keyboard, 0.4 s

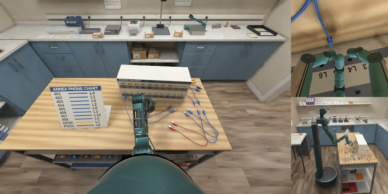R 10 663 503, -4 70 71, -73 -51 46, 21, tips 0 -18 152, 24 14 152, 10 -6 134. Base. Head 0 50. Camera 731, 0 77 64, 100 0 0

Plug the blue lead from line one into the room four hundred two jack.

> d12 f11 w5 l11 x1
